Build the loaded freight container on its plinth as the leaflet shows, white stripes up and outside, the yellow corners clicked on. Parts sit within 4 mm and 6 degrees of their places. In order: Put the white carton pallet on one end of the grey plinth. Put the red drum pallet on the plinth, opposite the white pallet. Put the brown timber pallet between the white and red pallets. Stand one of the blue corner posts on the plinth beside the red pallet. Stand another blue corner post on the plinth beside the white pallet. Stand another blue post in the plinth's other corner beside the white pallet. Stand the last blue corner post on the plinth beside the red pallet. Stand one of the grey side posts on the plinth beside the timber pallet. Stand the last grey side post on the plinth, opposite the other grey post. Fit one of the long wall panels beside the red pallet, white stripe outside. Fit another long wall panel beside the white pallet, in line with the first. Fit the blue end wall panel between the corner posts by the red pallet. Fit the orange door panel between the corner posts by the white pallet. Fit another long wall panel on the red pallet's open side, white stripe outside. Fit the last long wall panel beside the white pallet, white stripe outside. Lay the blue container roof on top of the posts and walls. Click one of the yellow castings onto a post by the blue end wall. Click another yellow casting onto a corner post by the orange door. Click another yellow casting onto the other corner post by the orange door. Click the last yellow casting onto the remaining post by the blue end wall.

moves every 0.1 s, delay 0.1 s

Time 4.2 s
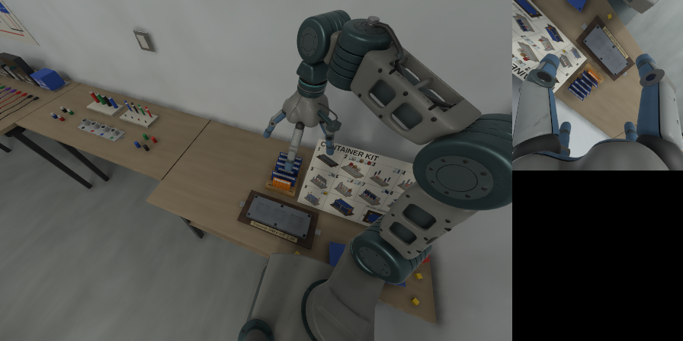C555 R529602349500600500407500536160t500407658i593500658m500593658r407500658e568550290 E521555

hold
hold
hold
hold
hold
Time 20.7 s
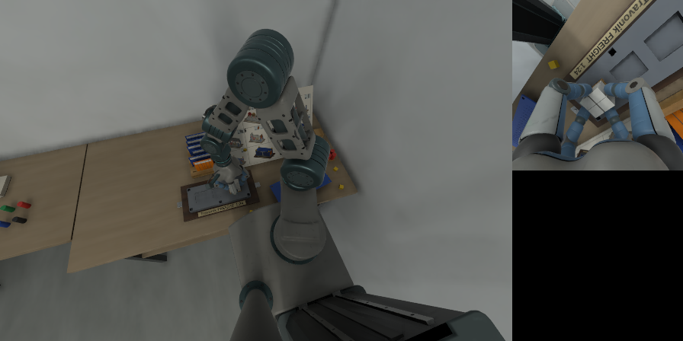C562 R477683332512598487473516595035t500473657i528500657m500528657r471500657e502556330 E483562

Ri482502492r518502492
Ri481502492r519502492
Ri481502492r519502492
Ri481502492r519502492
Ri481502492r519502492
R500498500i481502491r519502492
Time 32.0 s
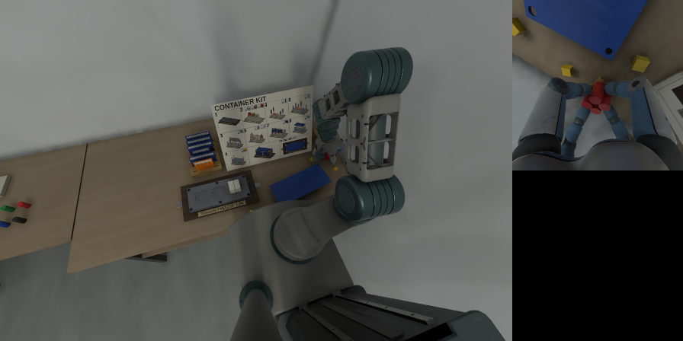C562 R586690375538592510489494599036t500472657i531500657m500527657r468500657e559565339 E483562

R497494499i483500493
R493483498
R481475493
R465474487
R452474483500499500500
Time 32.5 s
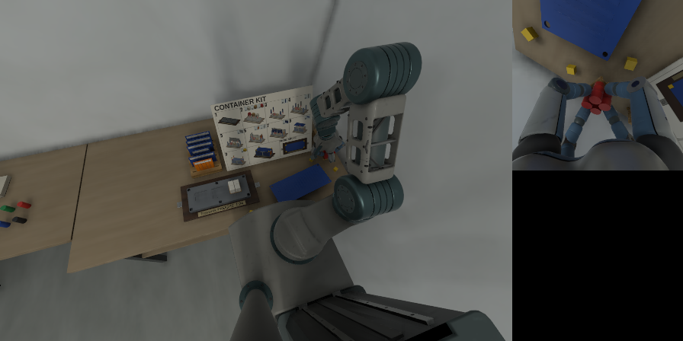C562 R580682372538592510488494599035t500473657i530500657m500526657r469500657e557561334 E483562

R445474480e481484470
R443476478500499500500e484490469
R442477478499498500500e486493474
R440480478
R438485478499499500500
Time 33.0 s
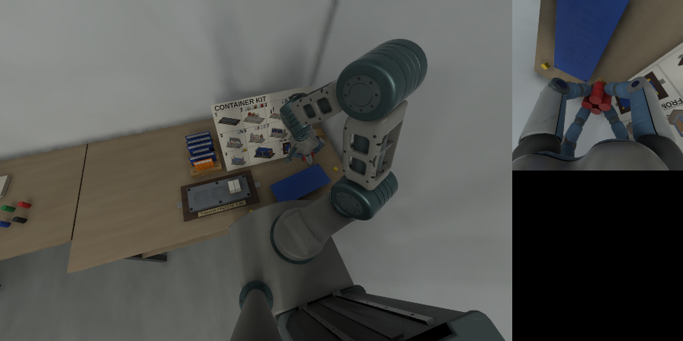C562 R550669362538592512486493599035t500473657i530500657m500527657r469500657e548553319 E483562

R437490478499498500500
R437494477
R437498477499499500500t500512495i483501493r516501494
R436500477499498500500
R436501477i483501493r516501494
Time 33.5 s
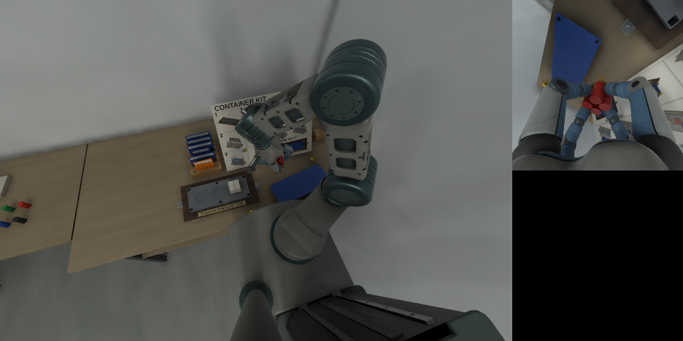C562 R517665349538592513483494598035t500473657i530500657m500527657r469500657e535552316 E483562

R437501477500498501500i483501493r516501494
R437503477500498501500i483501493r516501494
R437505477499498500500i483501493r516502494
R437508478499498500500i483502493r516502494
R438512478i483502493r516502494
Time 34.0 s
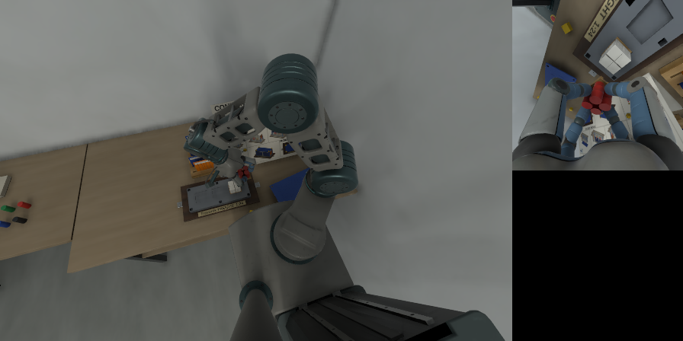C562 R483667337538592513479494598035t500473657i530500657m500527657r469500657e513558317 E483562

R439514478500499501500i483502493r516502494e454524495
R440515478500498501500i483502493m501483492r516502494e454527493
R442516479i483502493m501483492r516502494e455526493
R445518480i483502493m501483492r516502494e456526493
R458519485500499502500i483502493m501483492r516502494e465523494
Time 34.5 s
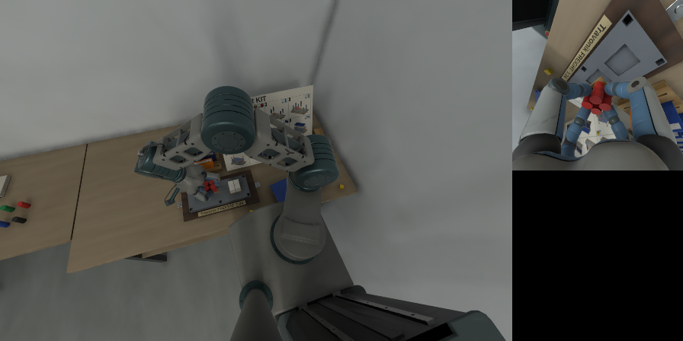C562 R451674325537592514477494597035t500473657i530500657m500527657r469500657e487571314 E483562

R476520492i483502493m501483492r516502494e479519496
R491516498i483502493m501483492r515502494
Ri483502493m501483492r515503494
R500502501i483503493m501483492r515503494
Ri483503493m501483492r515503494
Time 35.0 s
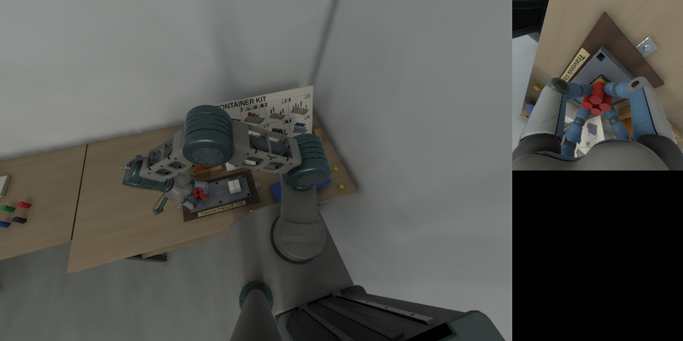C562 R442682322536592515477494597035t500473657i530500657m500527657r469500657e476580312 E483562

Ri483503493m501483493r515503495
Ri483503493m501483493r515503495
Ri483503493m501483493r515503495
R501499500i483503493m501483492r515503494
Ri483503493m501482492r515503494
Ri483503493m501482492r515503494
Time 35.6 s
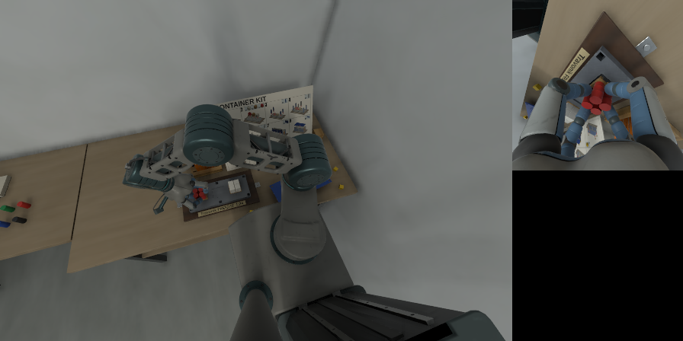C562 R442682322536592515477494597035t500473657i530500657m500527657r469500657e476579313 E483562

Ri483503492m501482492r515503494
Ri483503492m501482492r515503494
Ri483503493m501482492r515503495
R500501500499499502500i483503493m501482492r515503495
R500502500497498504500i483503493m501482492r515503495
R501503500i483503493m501482492r515504494
R501504500i483503493m501482492r515504494
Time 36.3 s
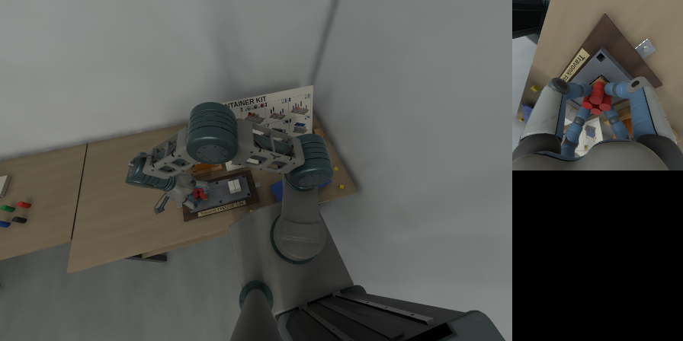C562 R442682322532594513475495597035t500473657i530500656m500527657r469500657e478579313 E483562

R500504500i483504493m501482492r515504494
R500504500i483504493m501482492r515504494
R500504500i483504493m501482492r515504494
R500503500i483504493m501482492r515504495
R500502500t500511496i483504493m501482492r515504494
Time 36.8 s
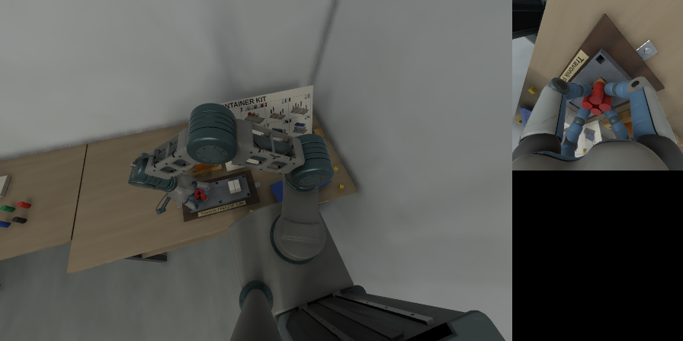C562 R442685322532594513475495597035t500473657i530500656m500527657r469500657e478580314 E483562

R500500500i483504493m501482492r515504494
Ri483504493m501483492r515504494
Ri483504493m501482492r515504494
Ri483504493m501482492r515504494
Ri483504492m501483492r515504494
Ri483504492m501483492r515504494
Rt500506498i491502497m501491497r508502498
Rt500499500i500500501m500500501r501500500
Rt500498500i502500500m500502500r498500500
Rt500496500i504500500m500504500r496500500
Rt500496499i504500499m500504499r496500499
Rt500497500i503500500
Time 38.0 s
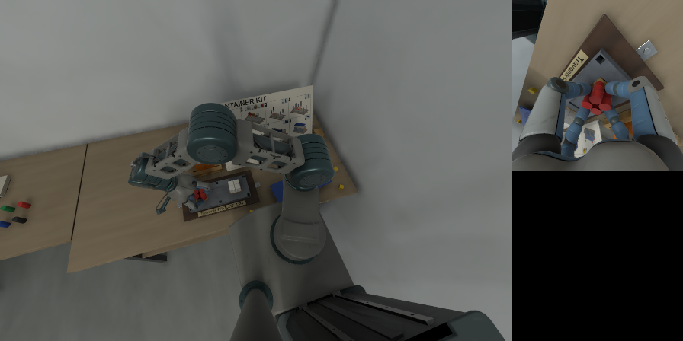C562 R442684322532594513475495597040t500470657i532500657m500529657r466500657e478580314 E483562

Rt500497500i501500500m500504500r501500500
Rt500497501i500500501r501500501
Ri501500501m500503501
hold
R499495500
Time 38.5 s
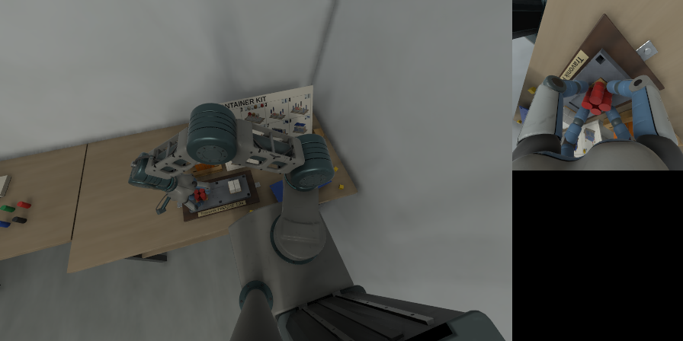C562 R442685322532594513475495597050t500465657i535500657m500535657r465500658e478580314 E483562

R496488499
R494483497
R494482497r499500500
R495486498
R498493500
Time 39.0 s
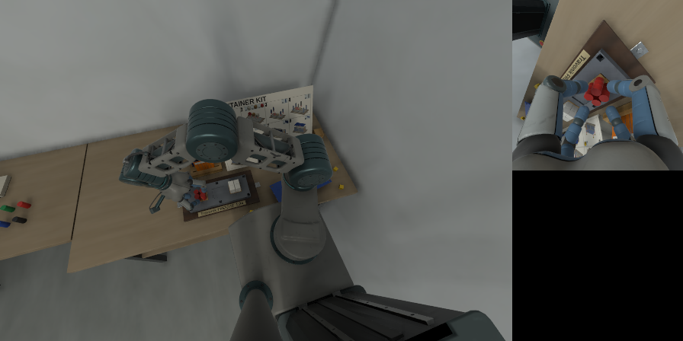C562 R440677321532594513475495597051t500465657i535500657m500535658r465500658e478577313 E483562

hold
R500500500
hold
R503494502t500512500i488500500m500488500r513500500
R510484506501499500500
R518471510501497500500t500512500i488500500m500487500r513500500
